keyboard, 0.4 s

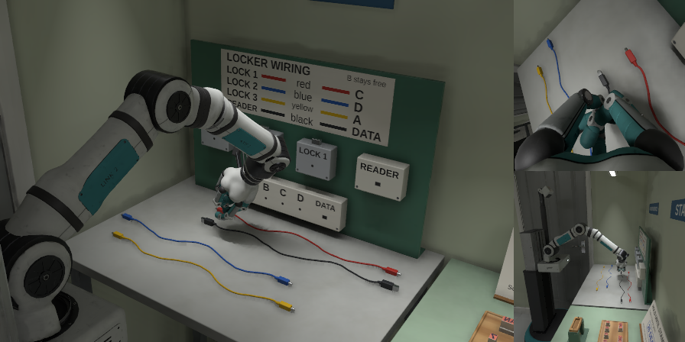R -93 717 1363, -56 74 37, 61 67 -42, 31, tips 0 18 124, -22 8 81, 15 21 147, -15 21 147, 12 14 101. Base. Camera 788, 1 41 91, 100 -1 0

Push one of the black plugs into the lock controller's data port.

> f1 w1 z6
